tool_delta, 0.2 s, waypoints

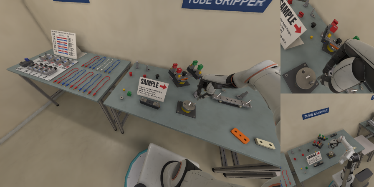R 387 458 386, 2 100 0, -9 0 100, 0, tips 22 52 176, 24 79 178, 9 64 89, -14 61 80, -31 60 72. Base. Camera 643, 0 76 65, 100 0 0

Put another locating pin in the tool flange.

R535518505499501495500t503517494i502484494m500500500r500500500l501500500
